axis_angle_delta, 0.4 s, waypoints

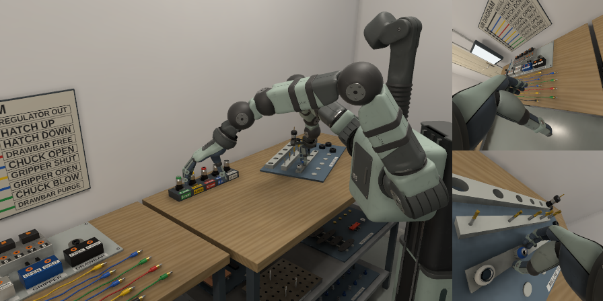R 153 -666 899, -1 1 -100, -2 -100 -1, 36, tips 12 15 105, 20 64 105, 5 64 105, -8 34 55. L 570 71 1155, 0 0 -100, -100 0 0, 81, tips 13 10 103, 18 -89 104, 3 -89 105, -11 -90 102. Base. Camera 508 998 1579, 1 -94 -35, -100 0 -3

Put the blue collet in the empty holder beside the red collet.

right position: 0.0 0.1 -0.2; rotation: -0.94 -0.31 0.15 0.1; gripper: 3.4; thumb: 0.0 0.2 0.0; index: 0.0 -0.2 0.0; middle: 0.0 -0.2 0.0; ring: 0.0 0.0 -0.1
left position: 0.0 0.1 0.0; rotation: -0.49 -0.87 -0.02 0.1
base: 0.0 0.0 0.0
